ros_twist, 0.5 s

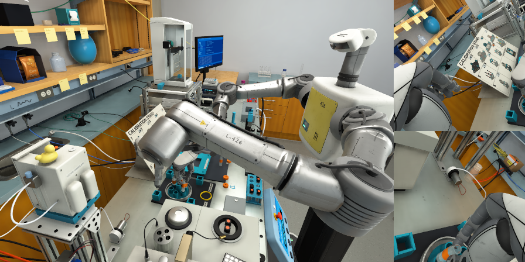R 665 109 103, 0 0 -100, 87 50 0, 4, tips 16 35 134, 18 63 135, 7 48 68, -11 46 60. L 725 336 351, 13 -23 -96, -50 83 -26, 104, tips 9 10 133, 25 -112 135, 6 -113 135, -11 -113 131. Base. Camera 577 830 731, 4 -89 -46, -100 -6 3

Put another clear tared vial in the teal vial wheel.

right_twist: {linear: {x: 0.002, y: -0.004, z: -0.001}, angular: {x: 0.00, y: 0.00, z: 0.00}}
right_gripper: {position: 0.000}
right_thumb: {thumb_x: 0.000, thumb_y: 0.000, thumb_z: 0.000}
right_index: {index_x: 0.000, index_y: 0.000, index_z: 0.000}
right_middle: {middle_x: 0.000, middle_y: 0.000, middle_z: 0.000}
right_ring: {ring_x: 0.000, ring_y: 0.000, ring_z: 0.000}
left_twist: {linear: {x: 0.000, y: 0.000, z: 0.000}, angular: {x: 0.00, y: 0.00, z: 0.00}}
left_gripper: {position: 0.104}
left_thumb: {thumb_x: 0.000, thumb_y: 0.000, thumb_z: 0.000}
left_index: {index_x: 0.000, index_y: 0.000, index_z: 0.000}
left_middle: {middle_x: 0.000, middle_y: 0.000, middle_z: 0.000}
left_ring: {ring_x: 0.000, ring_y: 0.000, ring_z: 0.000}
cmd_vel: {linear: {x: 0.000, y: 0.000}, angular: {z: 0.000}}
